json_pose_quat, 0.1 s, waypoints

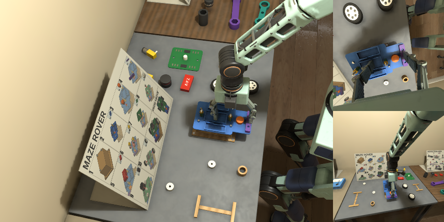R 356 143 85, -9 -2 -100, -97 -21 9, 100. Base. Camera 219 757 1140, 28 -44 -85, -90 -42 -8
{"arm": {"position": [0.356, 0.143, 0.085], "rotation": [0.035, 0.778, -0.627, -0.027], "gripper": 0.100}, "base": [0.000, 0.000, 0.000]}

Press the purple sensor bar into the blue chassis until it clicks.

{"arm": {"position": [0.356, 0.143, 0.080], "rotation": [0.034, 0.778, -0.626, -0.028]}}
